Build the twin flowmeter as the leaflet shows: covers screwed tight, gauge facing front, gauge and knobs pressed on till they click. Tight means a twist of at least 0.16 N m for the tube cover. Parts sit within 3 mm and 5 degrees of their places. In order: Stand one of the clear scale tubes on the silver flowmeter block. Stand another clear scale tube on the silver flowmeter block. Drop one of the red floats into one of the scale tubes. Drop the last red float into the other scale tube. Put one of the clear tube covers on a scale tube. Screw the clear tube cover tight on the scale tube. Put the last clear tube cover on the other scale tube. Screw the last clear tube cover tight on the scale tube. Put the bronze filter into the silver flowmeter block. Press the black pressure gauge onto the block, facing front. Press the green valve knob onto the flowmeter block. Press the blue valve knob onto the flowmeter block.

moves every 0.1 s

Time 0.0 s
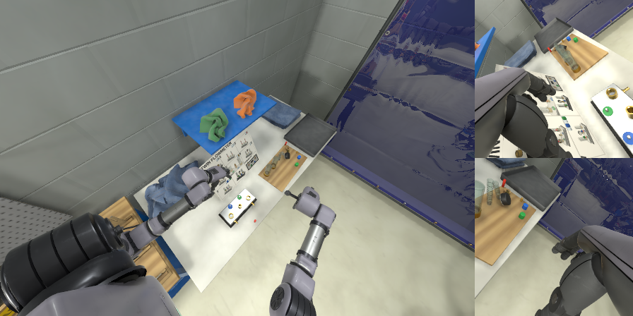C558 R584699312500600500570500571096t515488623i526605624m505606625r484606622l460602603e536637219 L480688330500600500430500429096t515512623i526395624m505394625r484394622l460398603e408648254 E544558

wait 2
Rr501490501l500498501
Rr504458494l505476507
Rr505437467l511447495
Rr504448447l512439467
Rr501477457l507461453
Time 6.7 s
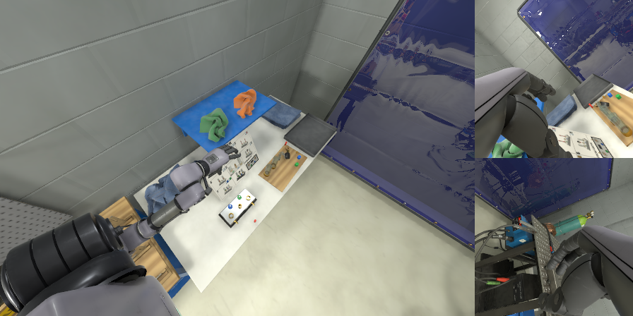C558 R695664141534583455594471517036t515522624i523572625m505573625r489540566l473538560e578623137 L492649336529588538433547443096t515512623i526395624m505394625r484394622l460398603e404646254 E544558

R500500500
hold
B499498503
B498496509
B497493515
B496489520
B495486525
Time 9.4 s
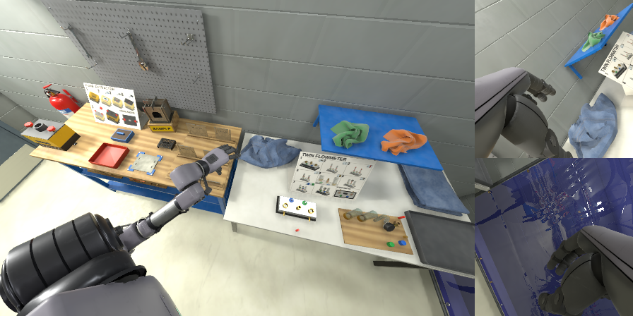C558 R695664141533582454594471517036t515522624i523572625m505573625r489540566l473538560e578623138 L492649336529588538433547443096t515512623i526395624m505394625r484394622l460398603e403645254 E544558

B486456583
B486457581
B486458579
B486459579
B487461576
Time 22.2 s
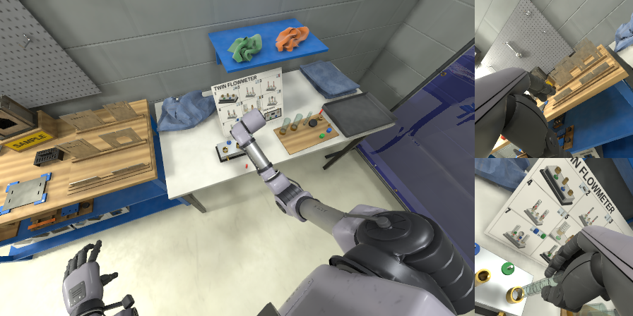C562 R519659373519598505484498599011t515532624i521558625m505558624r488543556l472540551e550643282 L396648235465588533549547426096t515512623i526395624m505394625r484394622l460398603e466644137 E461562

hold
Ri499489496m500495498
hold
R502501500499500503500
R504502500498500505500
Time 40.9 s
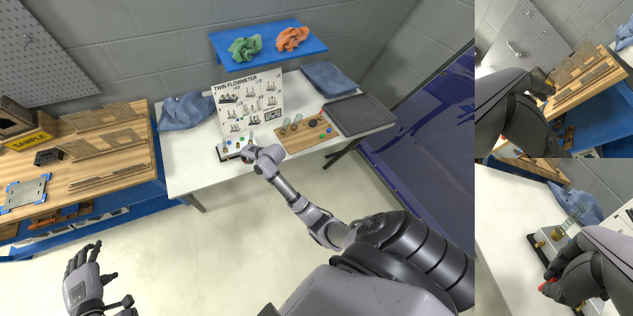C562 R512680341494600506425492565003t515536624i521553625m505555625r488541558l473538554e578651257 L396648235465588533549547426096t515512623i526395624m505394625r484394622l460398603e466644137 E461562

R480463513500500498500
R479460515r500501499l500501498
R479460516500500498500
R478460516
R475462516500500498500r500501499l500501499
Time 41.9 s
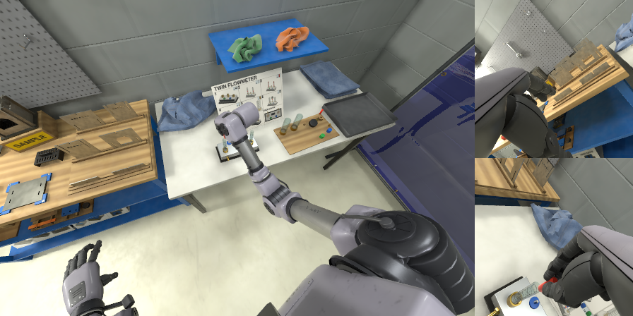C562 R486647359500600506424496565003t515536624i521553625m505555625r488543556l472540551e538640280 L396648235465588533549547426096t515512623i526395624m505394625r484394622l460398603e467644137 E461562

R495511504
R499510501
hold
hold
hold
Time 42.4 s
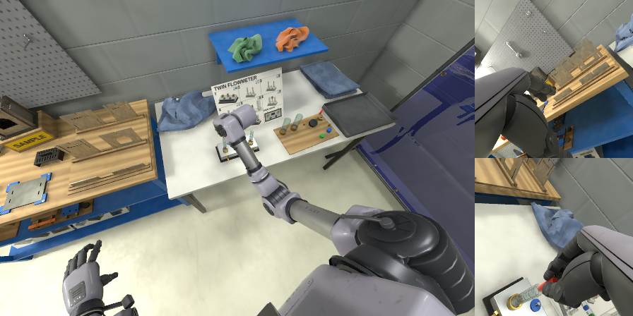C562 R485650360500600506425496565003t515536624i521553625m505555625r488543556l472540551e538640280 L396648235465588533549547426096t515512623i526395624m505394625r484394622l460398603e466644137 E461562

R500502501500499500500
R500505502499499500500
R500506501
R500506500
R499506499
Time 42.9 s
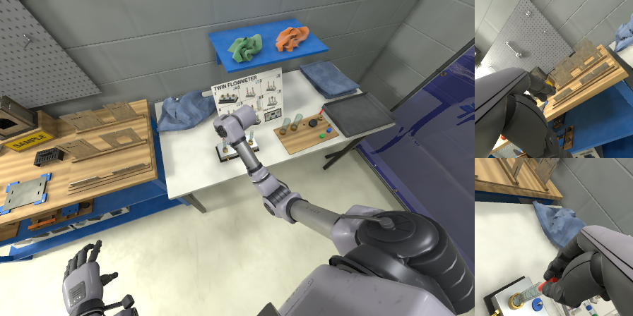C562 R485653360500600505424496565003t515536624i521553625m505555625r488543556l472540551e538641280 L396648235465588533549547426096t515512623i526395624m505394625r484394622l460398603e466644137 E461562

R499506500
hold
hold
hold
R500504500
R500508500t501509497i500496499m500496498
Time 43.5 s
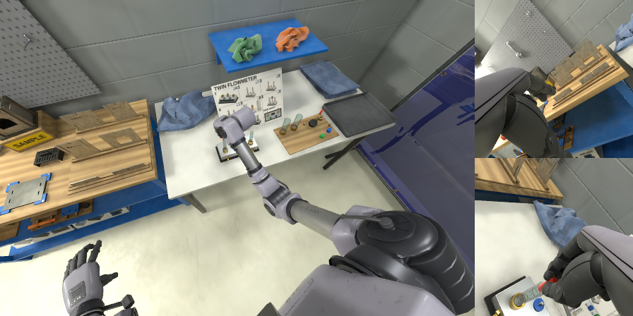C562 R485655360500600505424496565003t515536624i521553625m505555625r488543556l472540551e539641279 L396648235465588533549547426096t515512623i526395624m505394625r484394622l460398603e466644137 E461562

R500508500t500503499i500499499m500499499
R500506500t500499500i500501500m500501500
hold
R500501500t500499500i500501500m500501500
Rt500499500i500501500
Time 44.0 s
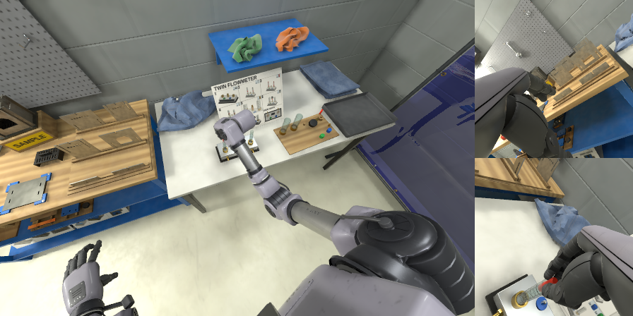C562 R485657360500600505424496565007t515534625i521555625m505557626r488543556l472540551e539642278 L396648235465588533549547426096t515512623i526395624m505394625r484394622l460398603e466644137 E461562

Rt500497500i500503500m500503500
Rt500494500i501510500m500508500r500499503l500499502
Rt500491500i501512500m500510500r500498506l500499504
Rt500494500r500497507l501498505
Rt500498500r500499506l500499505
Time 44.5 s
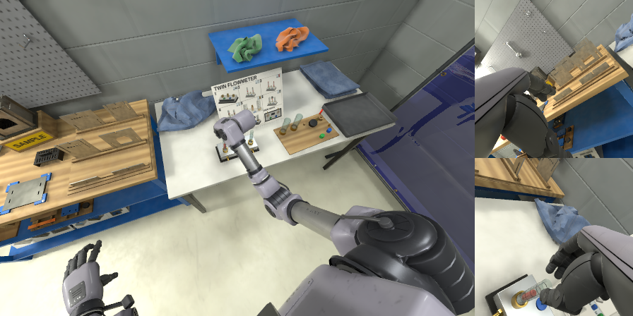C562 R485657360500600505424496565025t515526625i522566625m505566625r489540561l473538555e539642278 L396648235465588533549547426096t515512623i526395624m505394625r484394622l460398603e466644137 E461562

Rr500500504l500499504
Rr500500503l500500503
hold
Rl500500501
R500499500
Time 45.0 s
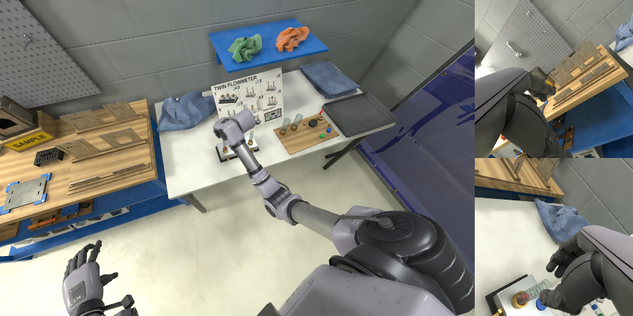C562 R485657360500600505424496565026t515527625i522568625m505568625r489540566l473537559e539642278 L396648235465588533549547426096t515512623i526395624m505394625r484394622l460398603e466644137 E461562

R502493502
R508487505
R520489511
R532494517
R539499520
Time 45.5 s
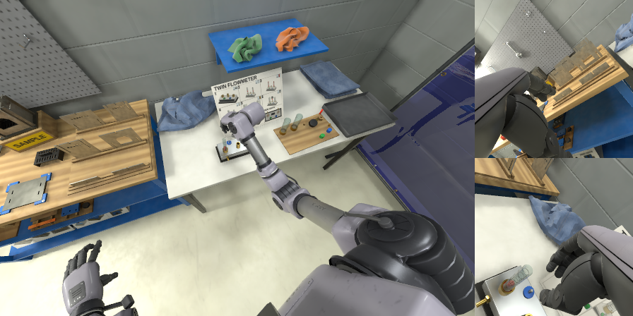C562 R495653366500600505424496565026t515527625i522568625m505568625r489540566l473537559e547641284 L396648235465588533549547426096t515512623i526395624m505394625r484394622l460398603e466644137 E461562

R540500520
R532501516
R524501512
R512501507
hold
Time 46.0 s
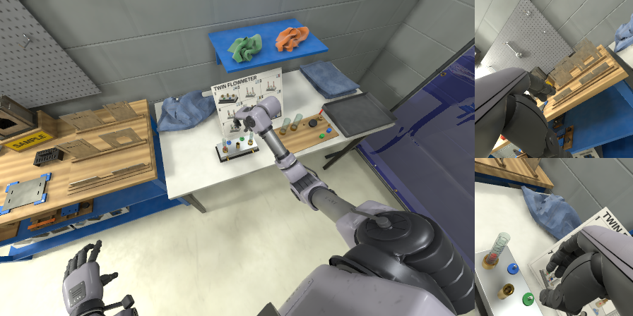C562 R508653372500600505424496565026t515527625i522568625m505568625r489540566l473537559e564638291 L396648235466588533549547426096t515512623i526395624m505394625r484394622l460398603e466644137 E461562

hold
hold
B501499499
B506495494
B514487485
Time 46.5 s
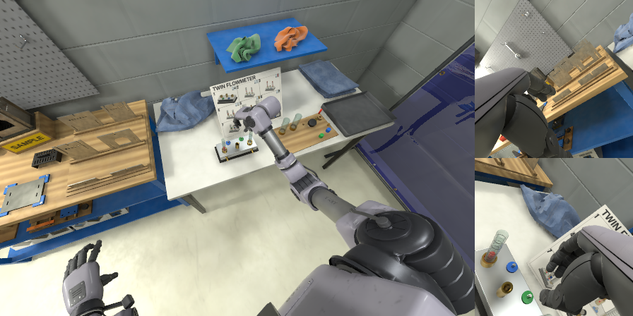C562 R508654372500600505424496565026t515527625i522568625m505568625r489540566l473537559e564638291 L396648235465588533549547426096t515512623i526395624m505394625r484394622l460398603e467644136 E461562

B523478475
B532469466
R501498503 B538463459
B543459455
R501499501 B545457453
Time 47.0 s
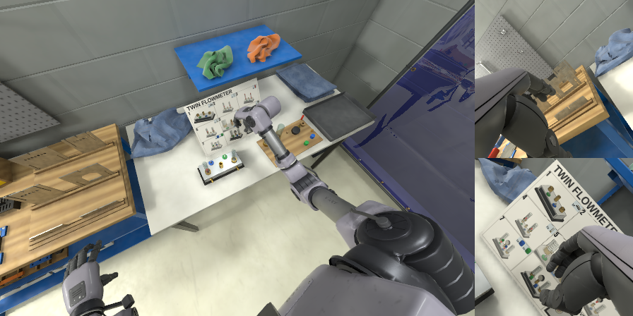C562 R508653372500600505424496565026t515527625i522568625m505568625r489540566l473537559e562638288 L396648235465588533549547426096t515512623i526395624m505394625r484394622l460398603e468644133 E461562

B545456451
B542458454
B539461457
B534467463
B526475472
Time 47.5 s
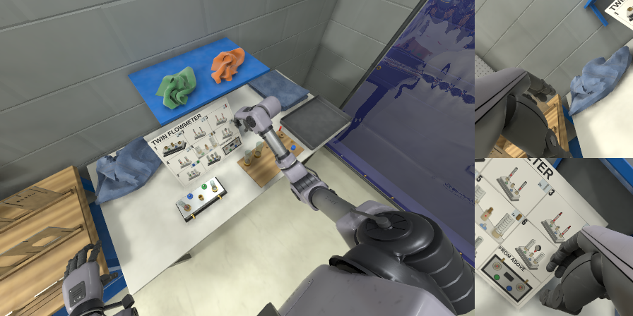C562 R508653373499600506424496565026t515527625i522568625m505568625r489540566l473537559e563638289 L396648235465588533549547426096t515512623i526395624m505394625r484394622l460398603e467644135 E461562

B517484481
B508493491
hold
hold
hold
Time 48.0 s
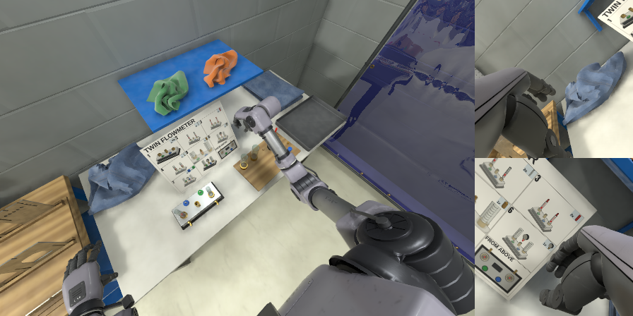C562 R508654372500600505424496565026t515527625i522568625m505568625r489540566l473537559e564638291 L396648235465588533549547426096t515512623i526395624m505394625r484394622l460398603e467644138 E461562

hold
hold
hold
R511504505
R523509512500500501500
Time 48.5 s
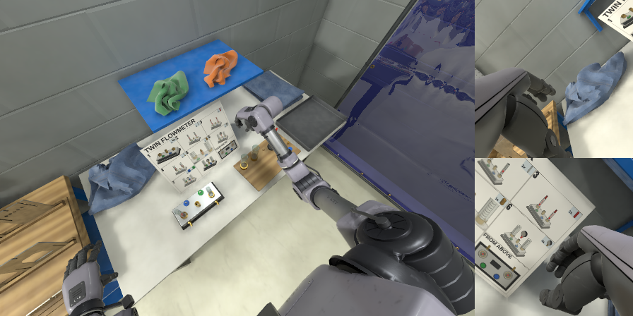C562 R511655374500600505424496565026t515527625i522568625m505568625r489540566l473537559e566638292 L396648235465588533548547426096t515512623i526395624m505394625r484394622l460398603e467644137 E461562

R535513518
R541516521500500501500
R545518522500500502500
R544517521
R543516521501501502500
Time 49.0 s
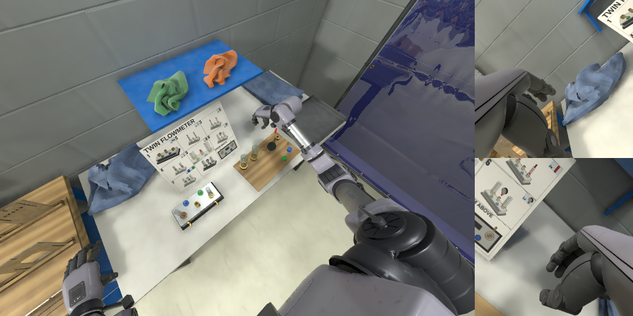C562 R534664385497600505424495565026t515527625i522568625m505568625r489540566l473537559e588630296 L396648235466588534549547426096t515512623i526395624m505394625r484394622l460398603e466644137 E461562

R541516521
R543518522
R544520522500500501500
R542524521500500502500
R537527518
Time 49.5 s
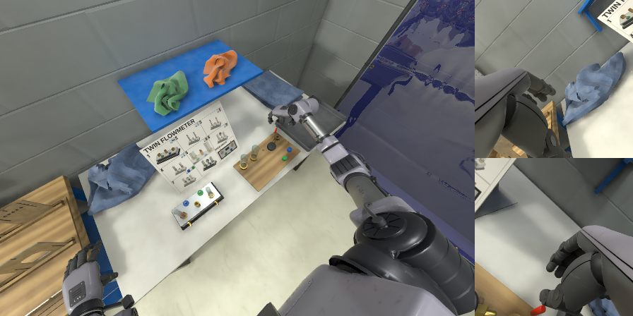C562 R557675397494600505424492565026t515527625i522568625m505568625r489540566l473537559e596622301 L396648235465588534549547426096t515512623i526395624m505394625r484394622l460398603e466644137 E461562

R525529512501501501500
R511525506
R504516502
hold
hold
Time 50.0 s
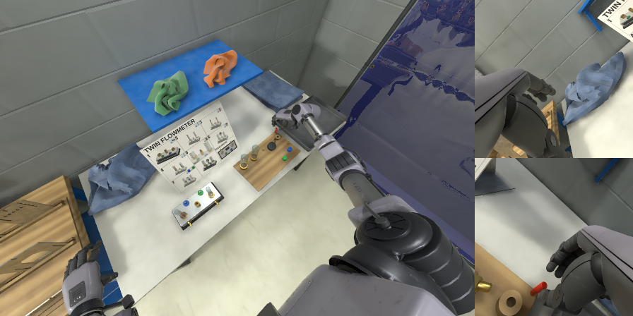C562 R562684399493600506425491566026t515527625i522568625m505568625r489540566l473537559e592622303 L396648235465588533549547426096t515512623i526395624m505394625r484394622l460398603e466644137 E461562

hold
R499507501
R499513501t500503500i500498500m500498500
R499514501t500506500i500495500m500495500
R500513501m500495500
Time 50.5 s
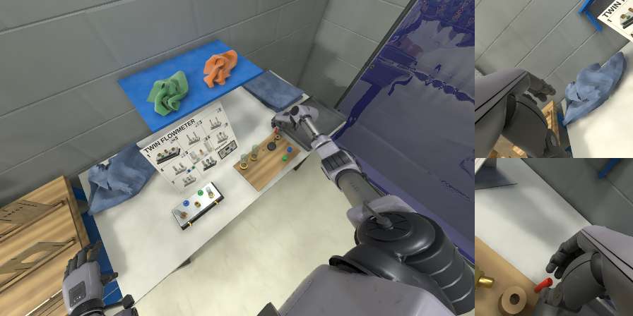C562 R562689400493600506425491566019t515530625i522565625m505565626r489540566l473537559e589622304 L396648235465588533549547426096t515512623i526395624m505394625r484394622l460398603e466644137 E461562

R500507501t500505500i499495500m500495500
R500502500t500505500i499495500m500495500
Rt500505500i499495500m500495500
Rt500505500i499494500m500494500
Rt500501500m500494500
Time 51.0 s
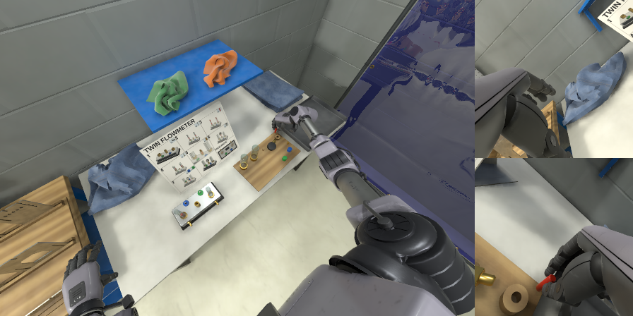C562 R562690400494600506425491566007t515536625i521559626m505557626r489540566l473537559e587622305 L396648235465588533549547426096t515512623i526395624m505394625r484394622l460398603e466644137 E461562

Ri500499499m500494499
Rt501504499i500496499m500499499
Rt501510498i500495499m500499499r500500499l500500499
R500499500t501513496i499493498m500498498r500500497l500500497
R499491500t501510497
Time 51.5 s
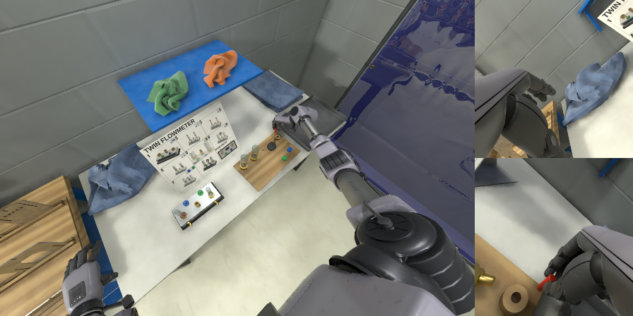C562 R562690400494600506425491566003t514538625i521558626m505553624r489540564l473537557e588622305 L396648235465588533549547426096t515512623i526395624m505394625r484394622l460398603e466644137 E461562

R498482499r500500497
R492472497m500498499r500500497l500500498
R484465494t502509497l500500498
R476464490i499492498r500500497l500500498
R471466486t502511496i499492497r500501497l500501498
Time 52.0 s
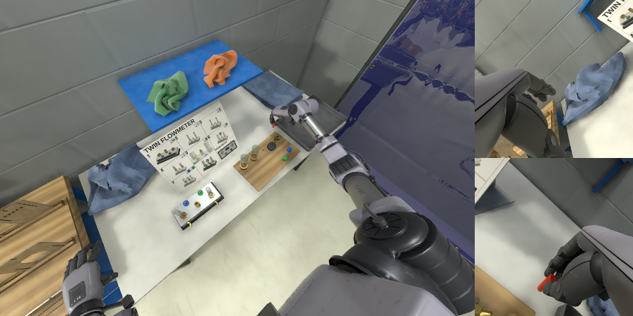C562 R553673396494600506425491566003t514537624i521558626m505553624r489540560l473537554e595622301 L396648235465588533549547426096t515512623i526395624m505394625r484394622l460398603e466644137 E461562

R468468483t502512496i499491497m500497499l500501498
R467469483r500501498l500501498
R464470484r500501498l500501498
R464473486
R470477488i499490497r500501499l500501499
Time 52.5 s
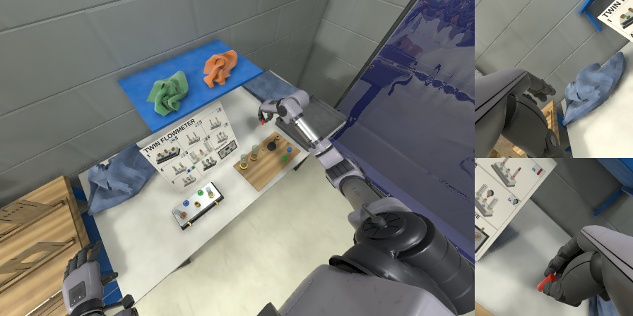C562 R535656388494600506425491566002t514538624i521558626m505552624r488542557l472539552e593626299 L396648235465588533549547426096t515512623i526395624m505394625r484394622l460398603e467644137 E461562

R479483490
R490491494
Rt502510497i499491497m500499500r500501499l500501499
Rt502508498i499492497m500499500l500501500
Rr500501500
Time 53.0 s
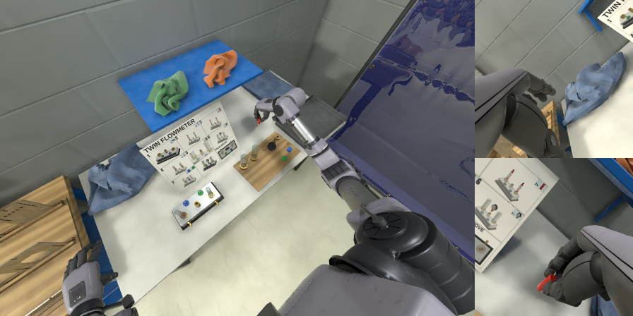C562 R531653386494600506425491566003t514537625i521558626m505552624r488543555l472540551e590627299 L396648235465588533549547426096t515512623i526395624m505394625r484394622l460398603e466644137 E461562

Rm500500499 B499501501
Rt502509497 B494504505
B484509514
B473514524
B463519533
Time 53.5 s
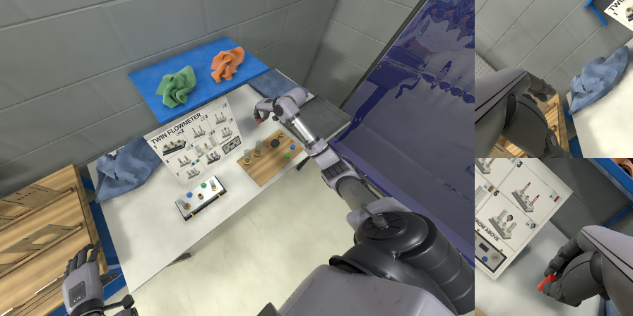C562 R531653386494600506425491566003t515537624i521558626m505553624r488543556l472541551e591627300 L396648235465588533549547426096t515512623i526395624m505394625r484394622l460398603e465644140 E461562

B454524540
B449527544
Rt502509497m500499500 B445529548
Rt502510497 B443529549
Ri499491497 B445528548
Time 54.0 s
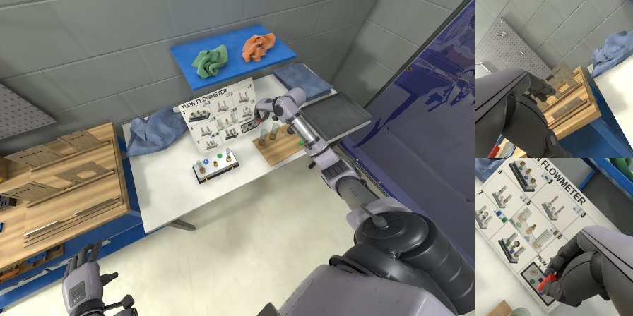C562 R531653385494600506425491566003t515538624i521558626m505553624r488543556l472541551e591627301 L396648235465588533548547426096t515512623i526395624m505394625r484394622l460398603e465644142 E461562

B450525544
B456523539
B465519531
B475514523
B485508514
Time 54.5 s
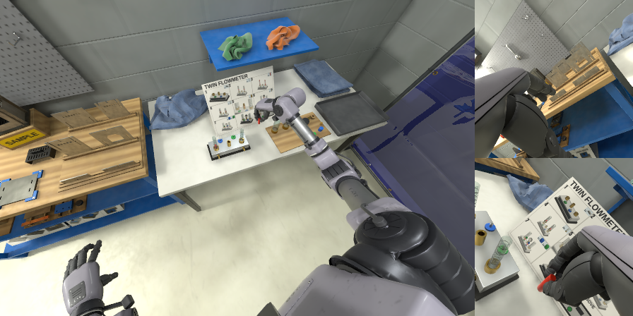C562 R531653385494600506425491566003t515538624i521558626m505553624r488543556l472541551e590627300 L396648235465588533548547426096t515512623i526395624m505394625r484394622l460398603e466644139 E461562

hold
hold
hold
hold
hold
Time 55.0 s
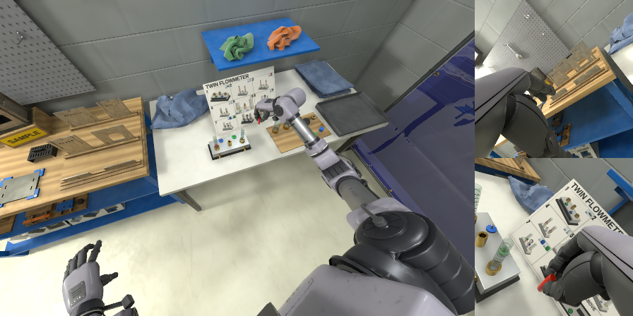C562 R531653386494600506425491566003t515538624i521558626m505553624r488543556l472541551e590627299 L396648235465588533549547426096t515512623i526395624m505394625r484394622l460398603e466644137 E461562

hold
hold
R491496496500500501500
R480492491500500502500
R469489487499500503500
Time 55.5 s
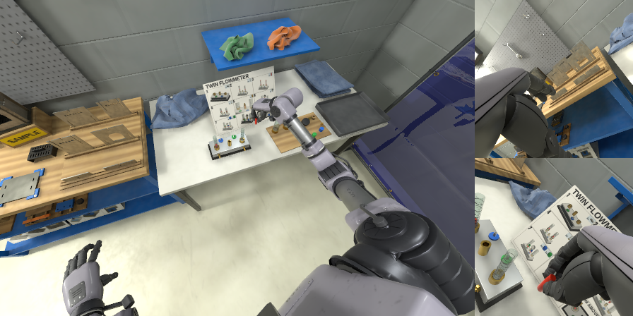C562 R525651383492599506425490566003t515538624i521558626m505553624r488543556l472541551e588629298 L396648235465588533549547426096t515512623i526395624m505394625r484394622l460398603e466644137 E461562

R464488484499500504500
R465490484499500503500
R469495486499500503500
R481505492
R493512497
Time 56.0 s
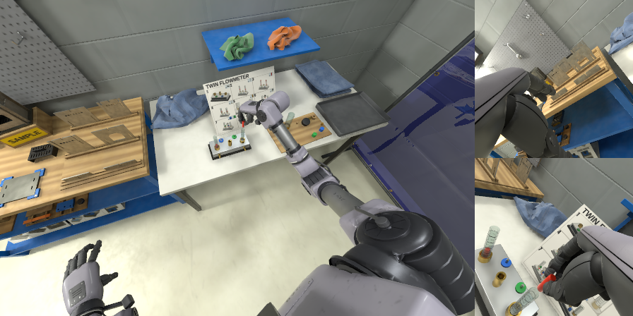C562 R510649377486599505426487566003t515538624i521558626m505553624r488543556l472541551e574635295 L396648235465588533549547426096t515512623i526395624m505394625r484394622l460398603e467644138 E461562

R499510499
R500503500500500501500
R500500500
hold
hold
R500501500499500499500
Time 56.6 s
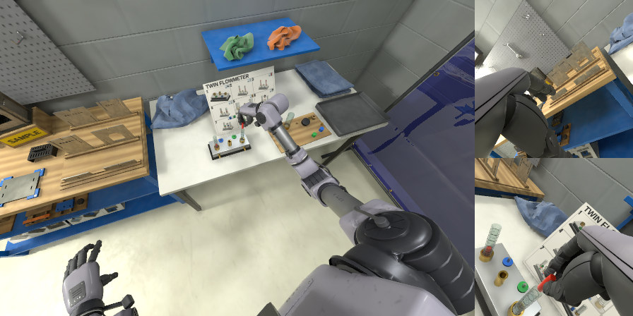C562 R510651376486599505426486566003t515538624i521558626m505553624r488543556l472541551e574635294 L396648235465588533549547426096t515512623i526395624m505394625r484394622l460398603e466644137 E461562

hold
R500501500499500499500
R501503499
R500504499
R500505500
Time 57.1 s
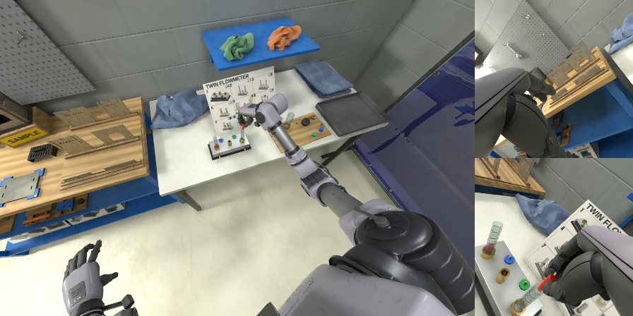C562 R510652376487599503426488566003t515538624i521558626m505553624r488543556l472541551e573636294 L396648235465588533549547426096t515512623i526395624m505394625r484394622l460398603e466644137 E461562

R500506500
R500506500
hold
R500501500
hold
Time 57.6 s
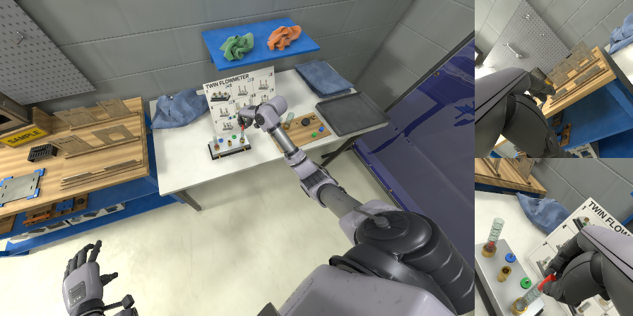C562 R510654376487599503426488566003t515538624i521558626m505553624r488543556l472541551e573636294 L396648235465588533549547426096t515512623i526395624m505394625r484394622l460398603e466644137 E461562

Ri499490496m500500501
R500501500
R500504500
R500506500t501507498i499493498
R500506500t500502500i500498500
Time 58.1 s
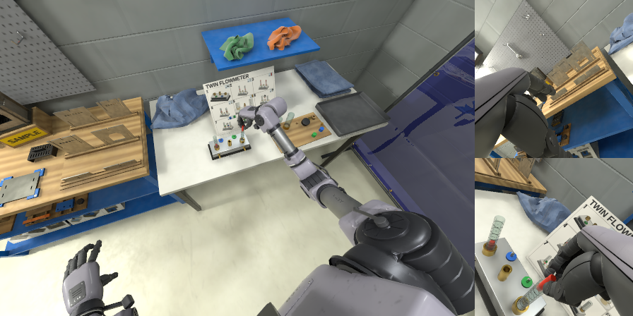C562 R510656376487599503426488566003t514537624i521558626m505553625r488543556l472541551e573636293 L396648235465588533549547426096t515512623i526395624m505394625r484394622l460398603e466644137 E461562

R500506500t500499500i500501500
Rm500501500
Rm500502500
Rt500499500i500501500
Rt500497500i500503500m500504500
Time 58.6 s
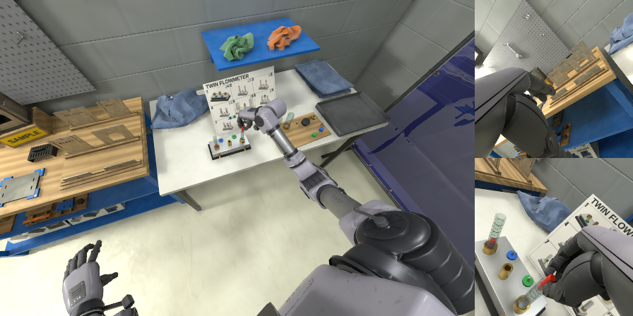C562 R510657376487599503426488566007t514535625i522560626m505554625r488543556l472541551e573637293 L396648235465588533549547426096t515512623i526395624m505394625r484394622l460398603e466644137 E461562

Rt500493500i501506499m500510500r500499503l500499502
Rt501491499i501508499m500512500r500498506l500499504
Rt501493500r500497507l500499504
Ri500503500r500498506l500499504
Rt500499500r500499504l500499504
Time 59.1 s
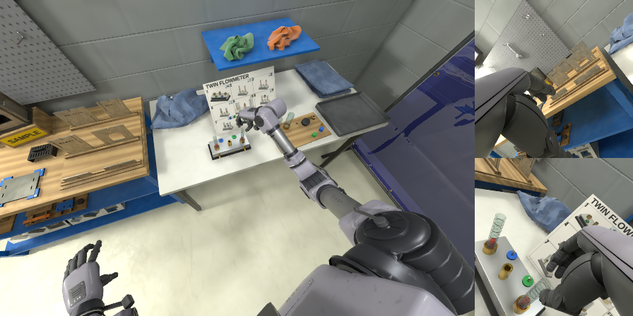C562 R510657376487599503426488566026t515526625i522568625m505567625r489540564l473539556e573637293 L396648235465588533549547426096t515512623i526395624m505394625r484394622l460398603e466644137 E461562

Rl500499503
R500498500t500499500i500501500m500502500l500499502
R502489501500500499500t500495500i500504500m500505500r500500501l500499501
R507482505t500492500i501508500m500509500
R521481512500500498500t500489500i501510500m500511500
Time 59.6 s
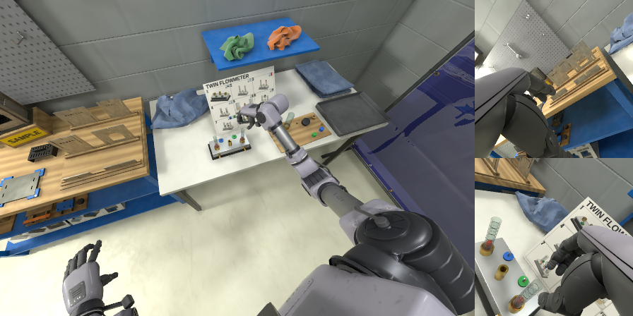C562 R513652378488599503426489566038t515521624i523574625m505573625r489540566l473538559e574635295 L396648235465588533549547426096t515512623i526395624m505394625r484394622l460398603e467644137 E461562

R534485518499500498500t500491500i501509500m500509500
R540492521499500498500
R543499523499500497500i500502500
R546503524499500497500
R546505523500500498500
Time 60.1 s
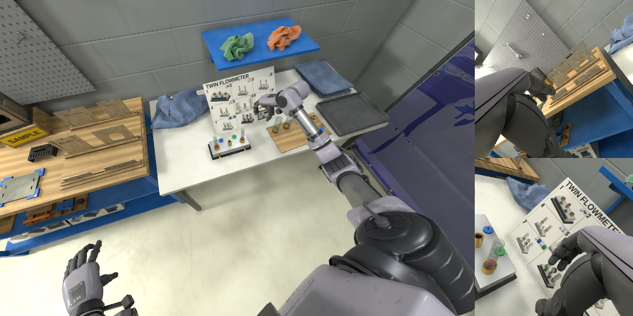C562 R536650390493600501425494566052t515513624i524580625m505580625r489540566l473538559e590624302 L396648235466588534549547426096t515512623i526395624m505394625r484394622l460398603e466644137 E461562

R546508523500500497500
R545511524499500497500
R542516523500500497500
R537521520500500497500
R525524513
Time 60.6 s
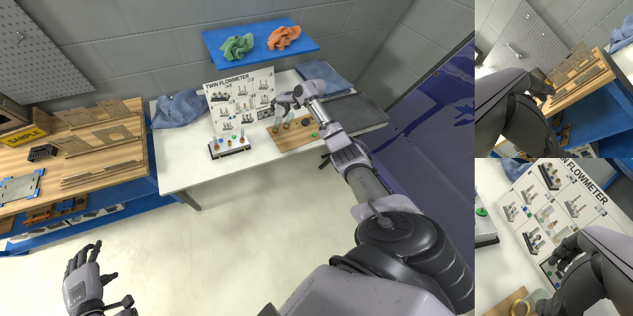C562 R559658402498600500425499566052t515513624i524580625m505581625r489540566l473538559e595615307 L396648235465588533549547426096t515512623i526395624m505394625r484394622l460398603e466644137 E461562

R512523506500500498500
R504514502
hold
hold
hold
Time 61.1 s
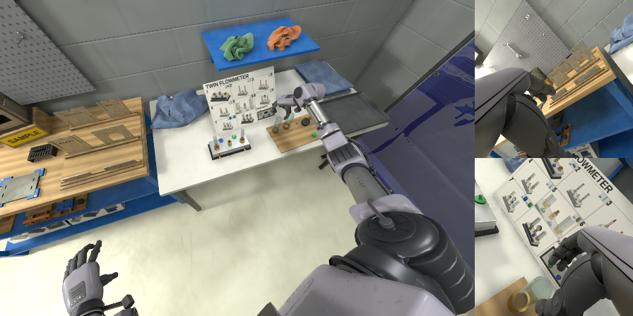C562 R561663403500600500425499566052t515513624i524580625m505581625r489540566l473538559e592616308 L396648235465588533549547426096t515512623i526395624m505394625r484394622l460398603e466644137 E461562

R501507499
R503514499
R502518499
R501518500t500502500i500498500m500499500
R501517500t500506500i500495500m500495500
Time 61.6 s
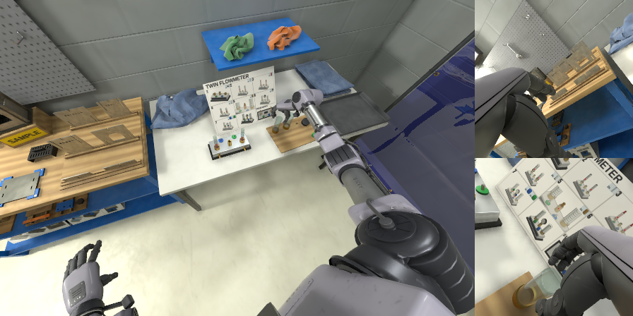C562 R562671402500600500425500566051t515514624i523579625m505580625r489540566l473538559e590617308 L396648235465588533549547426096t515512623i526395624m505394625r484394622l460398603e466644137 E461562

R500514500t500509500i499492500m500492500
R500508500t500511500i499490500m500490500
R500502500t500501500i500499500m500499500
Rt500505499i500498500m500498500r500500499
Rt501512497i500495498m500496498r500500497l500500498
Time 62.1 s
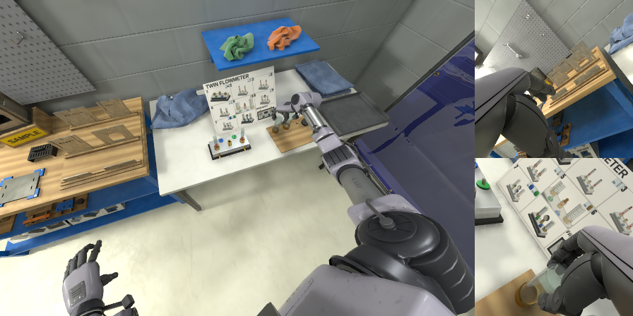C562 R562674402500600500425500566034t515523624i523572625m505572625r489540566l473538559e589618308 L396648235465588533549547426096t515512623i526395624m505394625r484394622l460398603e466644137 E461562

Rt502521495i499489498m500490497
Rt501515496i499491498m500492498r500500497l500500497
Rr500500497
R500499500t501515496i499491498m500492498l500500498
R500493501r500500497l500500498
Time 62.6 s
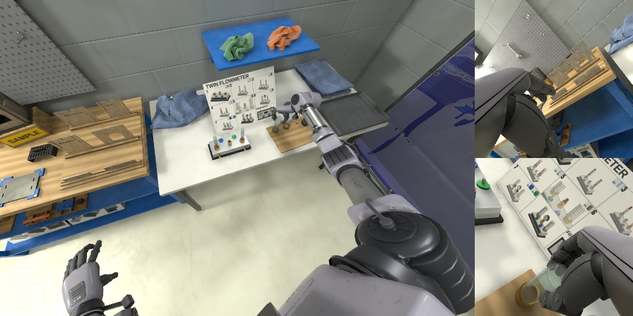C562 R562674402500600500425500566031t515525624i523571625m505571625r489540561l473538555e589618308 L396648235465588533549547426096t515512623i526395624m505394625r484394622l460398603e466644137 E461562

R501486501t502516496r500501497l500500498
R501480501
R500480500t502517496i499491498r500501497l500501498
R500487500i499490498m500491497r500501498
Rl500501498
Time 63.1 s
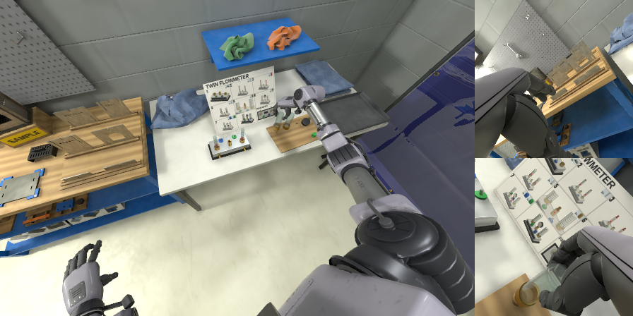C562 R562666402500600501425500566031t515525624i523570625m505571625r488542557l473538553e592616308 L396648235465588533549547426096t515512623i526395624m505394625r484394622l460398603e466644137 E461562

Rr500501499
hold
R500499500t502518495i499491498m500492498r500501499l500501499
hold
R495496498500499500500
R487490494500496500500
